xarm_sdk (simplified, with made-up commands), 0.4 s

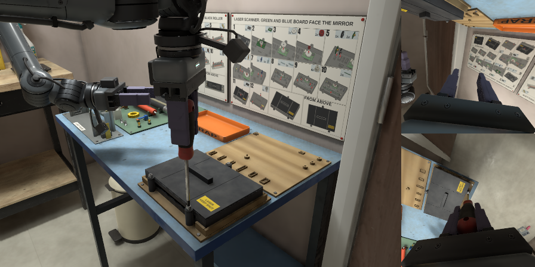R 218 -243 189, 0 0 -100, -83 -56 0, 32. L 317 53 162, 70 -71 0, 71 70 0, 44. Base. Camera -34 -605 385, 56 72 -41, 78 -63 -3
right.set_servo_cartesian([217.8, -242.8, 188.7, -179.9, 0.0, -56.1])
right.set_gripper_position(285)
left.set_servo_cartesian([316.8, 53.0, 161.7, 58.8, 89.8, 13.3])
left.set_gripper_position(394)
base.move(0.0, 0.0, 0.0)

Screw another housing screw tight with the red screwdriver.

right.set_servo_cartesian([215.1, -242.0, 186.3, -180.0, 0.0, -108.9])
right.set_gripper_position(1)
left.set_servo_cartesian([316.9, 53.6, 162.0, 60.4, 89.8, 15.0])
base.move(0.1, 0.1, 0.0)
